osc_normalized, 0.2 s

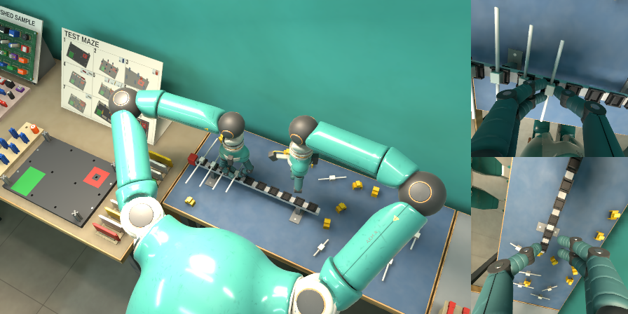R 406 -62 170, 0 1 -100, 93 37 0, 24, tips 0 -21 146, 12 20 147, -12 20 147. L 407 136 87, 0 0 -100, 16 -99 0, 8, tips 0 14 145, 12 -11 146, -12 -11 146. Base. Camera -244 -263 1262, 49 30 -82, 45 -89 -5

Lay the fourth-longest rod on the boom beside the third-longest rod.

[0.000, 0.000, 0.000, 0.000, 0.000, 0.000, 0.62, 0.000, 0.000, 0.000, 0.000, 0.000, 0.000, 0.000, 0.000, 0.000, 0.000, 0.000, -0.003, 0.000, 0.000, 0.000, 0.85, 0.000, 0.036, 0.012, 0.000, -0.032, 0.009, 0.000, -0.031, 0.009, 0.000, 0.000, 0.000]
